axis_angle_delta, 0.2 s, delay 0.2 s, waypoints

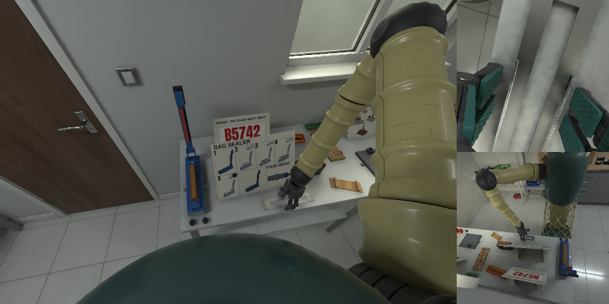R 484 -356 20, 0 0 -100, 100 5 0, 69. Base. Head -8 49. Camera 128 -11 848, 65 -9 -76, -13 -99 0

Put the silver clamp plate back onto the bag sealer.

position: 0.0 0.0 -0.2; rotation: -0.67 -0.41 -0.62 0.3; gripper: 4.6
base: 0.0 0.0 -0.1
head: -0.1 -0.1
